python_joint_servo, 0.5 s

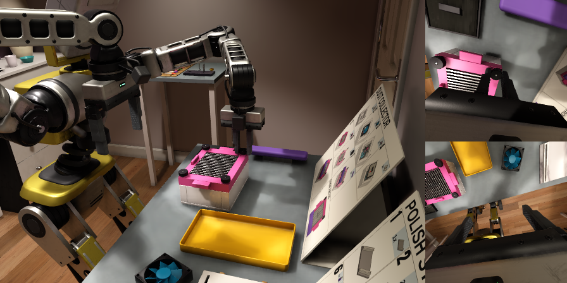R joints -12 135 45 126 -40 82 -124, 282 -192 1064, 0 0 -100, 0 -100 0, 110. L joints 105 35 -106 102 -79 81 155, 437 129 898, 0 0 -100, 100 1 0, 23. Torso joints 331. Base. Camera 710 -734 1351, -35 83 -43, 93 36 -6
right.servo_j([-0.215, 2.353, 0.786, 2.205, -0.702, 1.434, -2.163])
right.gripper.move(0.110)
left.servo_j([1.840, 0.613, -1.843, 1.783, -1.377, 1.415, 2.709])
left.gripper.move(0.023)
torso.move(0.331)
base.move(0.000, 0.000, 0.000)

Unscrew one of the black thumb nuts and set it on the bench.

left.servo_j([1.840, 0.613, -1.842, 1.783, -1.377, 1.416, 2.708])
left.gripper.move(0.036)
